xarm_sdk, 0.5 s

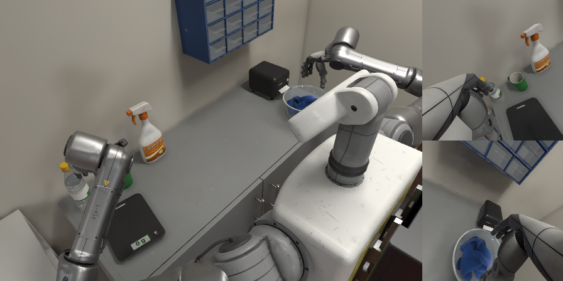R 460 -606 209, 0 0 -100, 94 -34 0, 86, tips 10 0 134, 24 102 135, 6 102 135, -11 103 131. L 606 289 255, 0 0 -100, -100 0 0, 104, tips 9 10 133, 25 -112 135, 7 -113 135, -11 -113 131. Camera -75 425 917, 56 -48 -67, -70 -71 -8
right.set_servo_cartesian([459.9, -606.2, 209.1, 179.8, 0.1, 69.8])
right.set_gripper_position(705)
right.move_thumb(10.3, -0.2, 133.5)
right.move_index(24.5, 101.9, 135.5)
right.move_middle(6.1, 102.3, 135.0)
right.move_ring(-11.3, 102.7, 131.2)
left.set_servo_cartesian([605.5, 288.6, 255.2, 179.8, 0.0, -89.9])
left.set_gripper_position(850)
left.move_thumb(8.8, 9.9, 133.1)
left.move_index(24.9, -112.5, 134.8)
left.move_middle(6.5, -112.6, 135.3)
left.move_ring(-11.4, -113.3, 131.3)

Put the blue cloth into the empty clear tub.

finish()
